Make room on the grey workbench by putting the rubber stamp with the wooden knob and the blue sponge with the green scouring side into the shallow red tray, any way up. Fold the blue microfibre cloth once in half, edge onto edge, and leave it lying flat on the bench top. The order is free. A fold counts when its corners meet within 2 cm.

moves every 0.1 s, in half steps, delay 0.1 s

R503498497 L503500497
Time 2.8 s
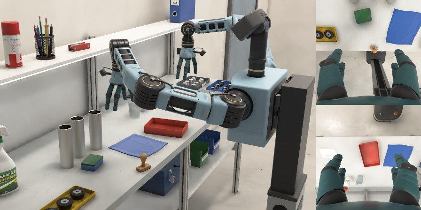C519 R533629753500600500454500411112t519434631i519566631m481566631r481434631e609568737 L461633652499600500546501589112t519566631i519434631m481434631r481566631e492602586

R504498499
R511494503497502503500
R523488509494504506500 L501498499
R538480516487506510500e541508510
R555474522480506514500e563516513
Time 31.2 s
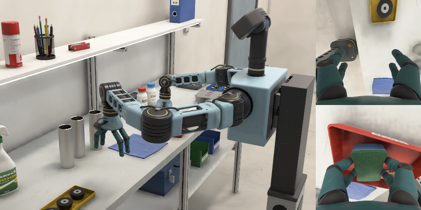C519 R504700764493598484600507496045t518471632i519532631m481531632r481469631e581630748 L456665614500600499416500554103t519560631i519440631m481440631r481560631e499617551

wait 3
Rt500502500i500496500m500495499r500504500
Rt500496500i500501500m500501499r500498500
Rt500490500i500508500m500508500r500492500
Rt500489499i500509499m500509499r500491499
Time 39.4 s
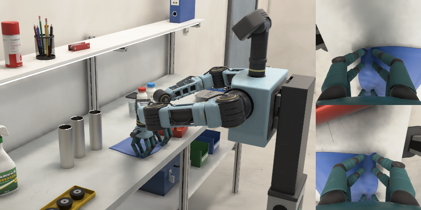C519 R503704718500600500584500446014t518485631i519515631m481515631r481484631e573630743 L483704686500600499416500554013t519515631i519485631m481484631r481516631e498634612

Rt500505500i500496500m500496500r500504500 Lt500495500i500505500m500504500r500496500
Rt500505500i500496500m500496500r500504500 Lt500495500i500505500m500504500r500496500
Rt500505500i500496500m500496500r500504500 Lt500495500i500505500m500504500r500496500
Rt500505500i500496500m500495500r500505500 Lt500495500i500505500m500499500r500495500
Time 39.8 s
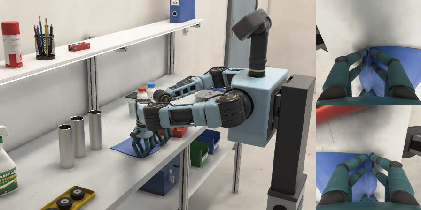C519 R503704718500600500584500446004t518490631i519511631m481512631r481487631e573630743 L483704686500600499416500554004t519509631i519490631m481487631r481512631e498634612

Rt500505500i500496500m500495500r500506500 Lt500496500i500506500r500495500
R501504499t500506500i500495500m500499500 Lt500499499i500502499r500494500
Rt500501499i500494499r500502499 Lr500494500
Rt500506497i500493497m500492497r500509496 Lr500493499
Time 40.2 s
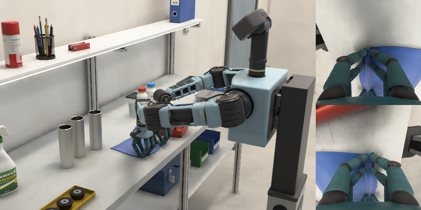C519 R503704718500600500584500446002t518492633i519510632m481512632r481488633e573630743 L483704686500600499416500554003t519509632i519490632m481485631r481509632e498633612

Rt500510495i500486494m500485494r500515494 Lr500493499
Rt500514494i500481491m500479491r500521491 Lt500495498i500507497m500506498r500493496
Rr500520491 Lt500491496i500513494m500512495r500488493
Rt500514494m500483492 Lt500488495i500518492m500517493r500483491
Li500518492r500485492
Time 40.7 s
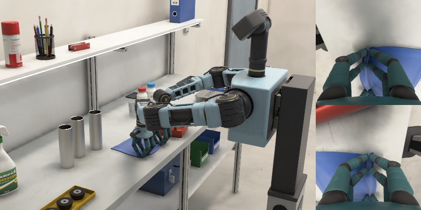C519 R503704718500600500584500446000t519493632i519509632m481508631r481491631e573630743 L483704686500600500416500554002t519508631i519490631m481487630r481505630e498634612

R509496497 L507496493
R521480488 L521480485
R537462478 L538462474
R550444468 L553444465
R551430464 L556430465
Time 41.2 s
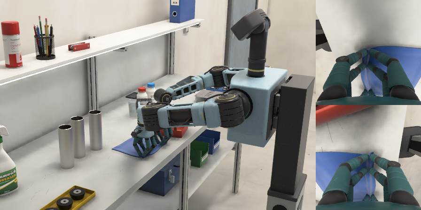C519 R505702717500600500584500446000t519493632i519509632m481508631r481491631e574629745 L485702685500600499416501554001t519508631i519491631m481487630r481505630e497633610

R541418471 L546418472
R519418487 L519418487
R484432510 L483430508
R460452525 L459450524
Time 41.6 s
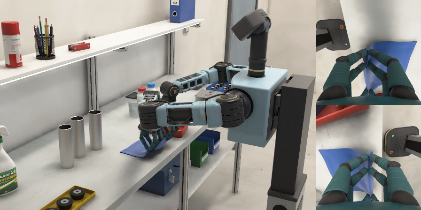C519 R511691713500600500584501446000t519493632i519509632m481508631r481491631e579625748 L492691680500600500416500554001t519508631i519491631m481487630r481505630e494628604

R449472531 L449472531
R457486528 L456488526
R473494515 L473496515
R489496508
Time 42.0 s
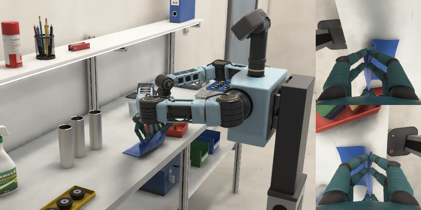C519 R505685717501600500584499446000t519493632i519509632m481508631r481491631e575623746 L485685684501600499416501554001t519508631i519491631m481487630r481505630e495625609

hold
hold
hold
hold
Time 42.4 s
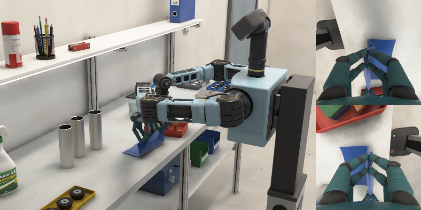C519 R503685718501600500584500446000t519493632i519509632m481508631r481491631e574623746 L484685685500600499416501554001t519508631i519491631m481487630r481505630e495625610

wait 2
R484510507 L484510507
R469522517500498500500 L467522515500498500500
R454538525500496500500 L455536522
R449548528 L453548524500496500500
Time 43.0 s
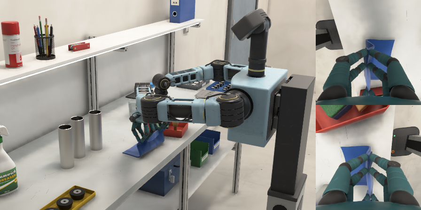C519 R501686719501600500584499446000t519493632i519509632m481508631r481491631e573623745 L482686686500600499416501554001t519508631i519491631m481487630r481505630e496625611

R456552526501496501500 L460552519501496501500
R467554521501496501500 L472554514501496501500
R480552514 L483550508
R490546507501496501500 L490546504501498501500
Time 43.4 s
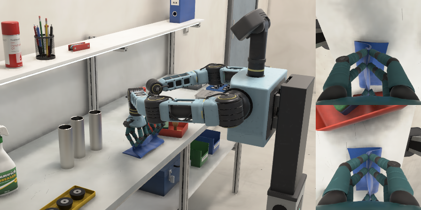C519 R494694723501600499585499448000t519493632i519509632m481508631r481491631e568627740 L475694690501600499414502552001t519508631i519491631m481487630r481505630e500629618

R494534503 L494532500
hold
hold
L503502497
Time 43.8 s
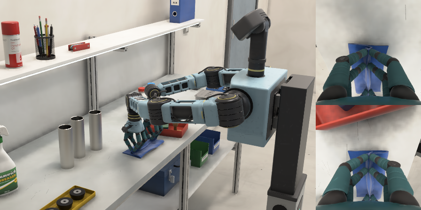C519 R492700724501600500586499449000t519493632i519509632m481508631r481491631e566629738 L473700691501600499414501551001t519508631i519491631m481487630r481505630e502631621

L503500497
hold
Rt500513494i500482491m500484492r500516492 Lt500489495i500517492
Rt500506496i500489494m500491495r500509495 Lt500495497i500510495m500508497r500493496
Rt500494499i500503498m500504499r500496499 Lt500506500i500496499m500498500r500507500
Rt500485499i500512499m500514500r500487500 Lt500514500i500487500m500491501r500517501
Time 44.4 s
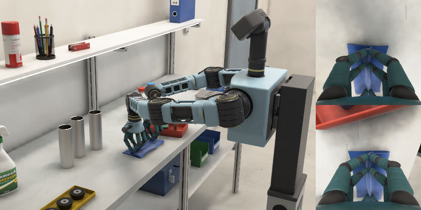C519 R492700724501600500586499449000t519493632i519510632m481508631r481491631e566630738 L473700691501600499414501551001t518508631i519491631m481487630r481505630e502631621

Rt500484500i500514500m500516501r500485501 Lt500515500i500485500m500489501r500518500
Rr500488501 Lr500514500
R503498497t500496500m500506500r500494500 Lt500504500i500495500r500506500
Ri500502500r500498500 Lm500498500
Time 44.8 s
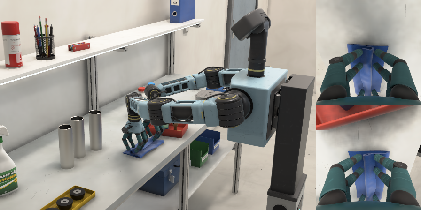C519 R492700724501600500586499449025t519479631i519520631m481520631r481480631e566630738 L473700691501600499414501551025t519521631i519480631m481480631r481520631e502631621

R501498499 L501498499
R491498506503500506500 L493498504503500506500
R480498511506500511500 L483498511506500511500
R472498517508500514500 L474498517508500514500
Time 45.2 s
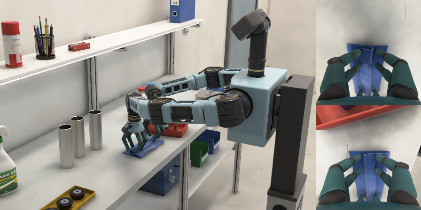C519 R492700725500600500586501449030t519477631i519523631m481524631r481477631e566630738 L473700691500600500414500551030t519523631i519477631m481477631r481523631e502631621

R469496519510500516500 L470496518510498516500
R469494519510500516500 L469496519510498516500
R467492521508500517500 L467494518510500518500
R467490518510500518500 L467492518510500518500
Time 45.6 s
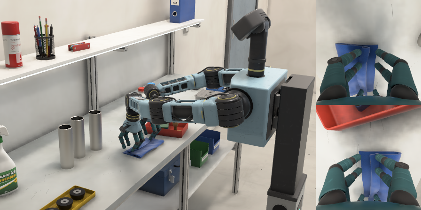C519 R486700728492600505586509450030t519477631i519523631m481524631r481477631e566629737 L468700695492600504414491550030t519523631i519477631m481477631r481523631e503631623

R467486518510500518500 L469488517510500518500
R474472514 L474472514
R482454510506500509500 L480454508506500509500
R490442504 L490444504
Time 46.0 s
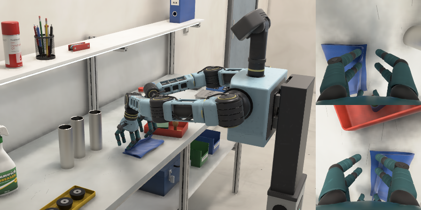C519 R481697731484598509585519450030t519477631i519523631m481524631r481477631e565629737 L463698698484598508415482550030t519523631i519477631m481477631r481523631e504630624

R496442501503500503500 L496444501503500503500
R499456499 L500458500
hold
L503488497
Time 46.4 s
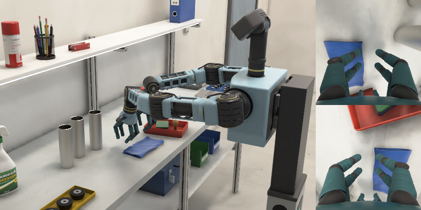C519 R480690732482598510584520450030t519477631i519523631m481524631r481477631e566625738 L462691699482598510415480549030t519523631i519477631m481477631r481523631e503627623

hold
hold
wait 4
L503498494
hold
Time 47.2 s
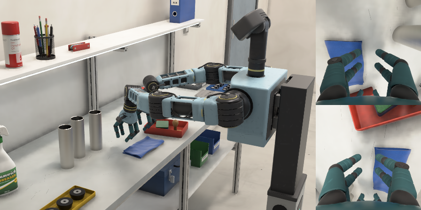C519 R480689732482598511584521450030t519477631i519523631m481524631r481477631e566625738 L462689699482598510415480549030t519523631i519477631m481477631r481523631e503626623

hold
hold
hold
R516484496497500497500t500494500i500506500m500506500r500494500 L510484487499500499500t500506500i500493500m500494500r500506500
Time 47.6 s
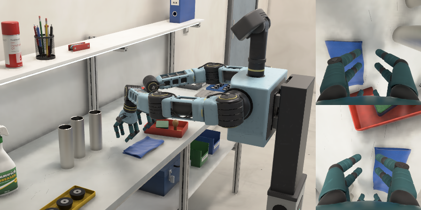C519 R480689732482598510584521450030t519477631i519523631m481524631r481477631e566625738 L462689698482598510415480549030t519523631i519477631m481477631r481523631e502626623

R530468493497500494500t500482500i500518500m500518500r500482500 L519468476497500494500t500518500i500482500m500482500r500518500
R550446491493500490500t500471500i500529500m500529500r500471500 L532444461494500489500t500529500i500471500m500471500r500529500
R567428485492500486500t500465500i500537500m500536500r500464500 L543426447492500486500t500536500i500463500m500463500r500537500
R578416485490500482500t500476500i500529499m500528500r500471499 L550412437490500482500t500525500
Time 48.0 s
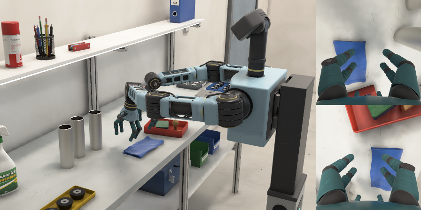C519 R484684731485598509585517450071t519455632i519542632m481543632r481457632e568623740 L464685695485599508415483550072t518545632i519457632m481457632r481543632e500624619

R584408485489500480500t500485499i500518499 L552408433489500480500t500515499r500518499
R581410488489500480500 L549410435489500480500i500493499m500493499
R572420488490500482500 L543418441489502483500
R560434489493500484500m500501500r500499500e521470513 L536434451490502484500
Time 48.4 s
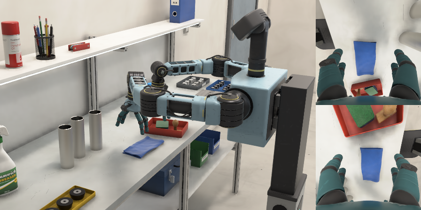C519 R495673729492600504586509449112t519435631i519566631m481565631r481435631e574618746 L471673687493600504414492550112t518566631i519435631m481435631r481566631e495619610

R545450489493500487500e513474507 L527448462492500489500
R528466492 L519468476494500491500
hold
R509492497
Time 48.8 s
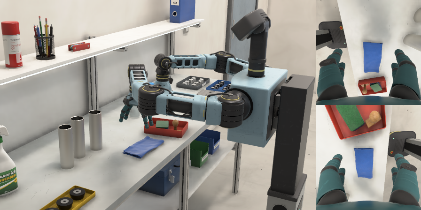C519 R503663728499600500586501449112t519434631i519566631m481566631r481434631e578614748 L476664680499600500414499551112t518566631i519434631m481434631r481566631e493615606

hold
hold
hold
hold
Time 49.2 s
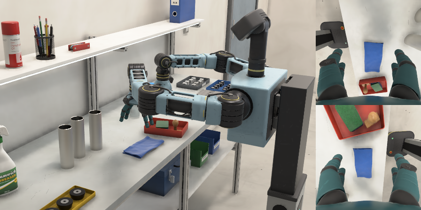C519 R503663728500600500586500449112t519434631i519566631m481566631r481434631e578613748 L476663680500600499414500551112t518566631i519434631m481434631r481566631e493615606

hold
hold
hold
hold
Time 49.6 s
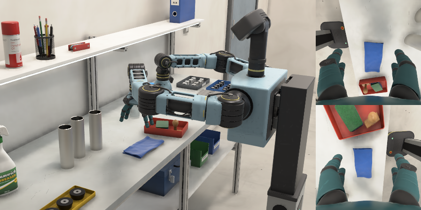C519 R504663728500600500586500449112t519434631i519566631m481566631r481434631e578613748 L476663680500600499414500551112t518566631i519434631m481434631r481566631e493615606

hold
hold
hold
hold
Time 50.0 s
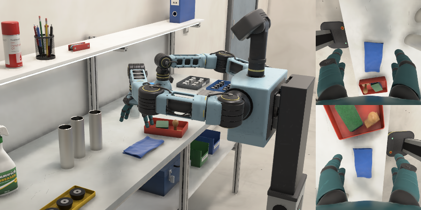C519 R503663728500600500586500449112t519434631i519566631m481566631r481434631e578613748 L476663680500600499414500551112t518566631i519434631m481434631r481566631e493615606

done
